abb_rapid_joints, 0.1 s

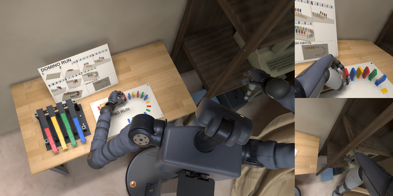R joints 4 136 43 133 119 -66 66, 350 -175 586, 0 0 -100, 100 0 0, 96, tips 15 -12 123, 21 106 124, 4 106 125, -13 107 122, -28 104 102. L joints -29 33 8 94 75 -19 12, 402 378 41, 39 -59 -71, -83 -56 1, 11, tips 15 -28 124, 15 -63 126, 7 -45 63, -11 -42 56, -22 -42 51. Torso joints 814. Base. Camera -185 245 1470, 39 -1 -92, 19 -98 9
T_ROB_R: MoveAbsJ [4.2,136.1,42.7,132.8,119.1,-65.6,65.7], vmax, fine, tool0;
T_ROB_R: g_MoveTo 96.0;
T_ROB_R: Set_thumb [15.0,-12.1,123.1];
T_ROB_R: Set_index [21.1,105.7,124.2];
T_ROB_R: Set_middle [3.9,106.3,125.3];
T_ROB_R: Set_ring [-12.5,106.7,121.6];
T_ROB_R: Set_little [-28.2,104.4,102.2];
T_ROB_L: MoveAbsJ [-29.0,32.6,8.4,93.8,75.3,-19.0,12.0], vmax, fine, tool0;
T_ROB_L: g_MoveTo 10.6;
T_ROB_L: Set_thumb [15.3,-28.1,124.0];
T_ROB_L: Set_index [15.3,-62.6,125.6];
T_ROB_L: Set_middle [6.6,-44.9,62.9];
T_ROB_L: Set_ring [-10.5,-42.5,55.8];
T_ROB_L: Set_little [-22.1,-41.6,50.7];
Set_torso [814.1];
Set_base [0.0,0.0,0.0];

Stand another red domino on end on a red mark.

T_ROB_R: Set_thumb [14.9,-12.0,123.1];
T_ROB_L: MoveAbsJ [-28.0,31.9,7.5,92.4,74.7,-18.2,11.6], vmax, fine, tool0;
T_ROB_L: g_MoveTo 0.0;
T_ROB_L: Set_thumb [16.3,-38.8,121.4];
T_ROB_L: Set_index [17.2,-50.3,121.8];
T_ROB_L: Set_middle [6.6,-45.0,62.9];
T_ROB_L: Set_ring [-10.2,-42.3,56.0];
T_ROB_L: Set_little [-21.5,-41.2,50.9];
Set_base [0.0,0.1,0.0];
